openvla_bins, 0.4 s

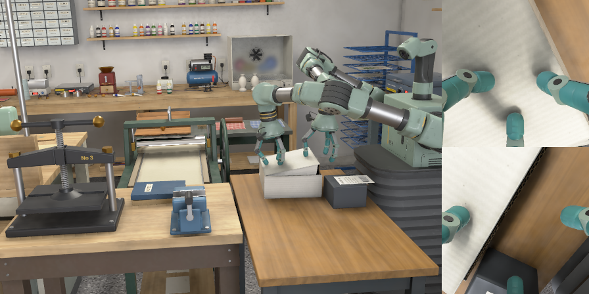R 361 25 1732, -7 96 27, 100 6 3, 92, tips 0 -54 147, 47 26 146, -47 27 146. L 194 46 1730, 17 95 26, -99 16 5, 45, tips 0 31 147, 26 -15 146, -26 -15 146. Base. Camera 622, -3 -96 -27

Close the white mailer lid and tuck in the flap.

129 135 130 128 128 128 165 128 128 128 128 128 128 128 128 128 129 130 128 128 128 128 84 128 128 128 128 128 128 128 128 128 128 128 128
